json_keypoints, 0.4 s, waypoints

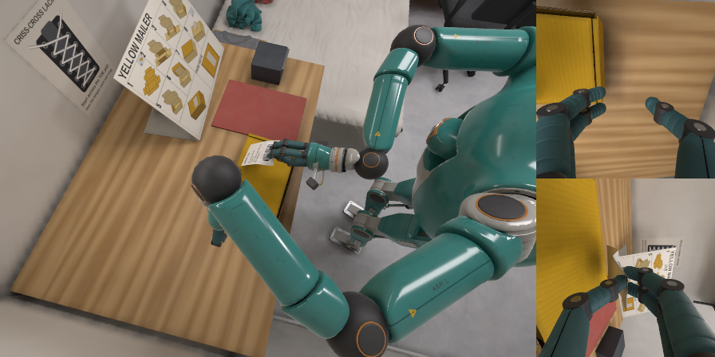R 512 270 169, 90 27 -35, 33 10 94, 0, tips 0 -6 144, 12 5 147, -12 5 146. L 508 482 167, -3 10 -99, -26 96 10, 50, tips 0 34 145, 12 -33 147, -12 -33 146. Base. Camera 399 530 741, 15 -31 -94, -84 -54 5
{"right": {"points": [404.2, 237.8, 210.0, 508.8, 269.1, 159.2, 515.4, 271.1, 177.9], "thumb": [0.0, -5.9, 143.9], "index": [11.5, 5.4, 146.8], "middle": [-11.5, 5.0, 146.2]}, "left": {"points": [511.5, 470.0, 286.0, 499.0, 515.0, 170.1, 517.3, 448.2, 163.1], "thumb": [0.0, 33.9, 145.1], "index": [11.5, -32.8, 146.5], "middle": [-11.5, -32.8, 146.4]}, "base": [0.0, 0.0, 0.000]}

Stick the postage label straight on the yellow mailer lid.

{"right": {"points": [396.4, 255.9, 210.1, 501.0, 287.3, 159.4, 507.6, 289.3, 178.2], "thumb": [0.0, 9.7, 135.8], "index": [11.5, -12.7, 136.2], "middle": [-11.5, -11.2, 137.7]}, "left": {"points": [511.3, 470.1, 286.8, 499.0, 515.2, 170.9, 517.4, 448.1, 164.0], "thumb": [0.0, 34.0, 145.0], "index": [11.5, -33.2, 147.0], "middle": [-11.5, -33.2, 146.4]}, "base": [-0.1, 0.1, 0.000]}
